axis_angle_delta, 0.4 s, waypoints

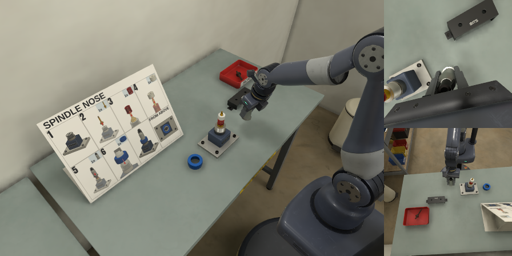R 504 -42 77, 30 -2 -95, -6 -100 0, 32. Base. Camera 66 616 800, 52 -44 -73, -65 -76 0

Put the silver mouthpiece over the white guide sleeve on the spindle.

position: 0.2 3.6 8.5; rotation: -0.02 0.00 1.00 7.3; gripper: 2.0
base: 0.0 0.0 0.0
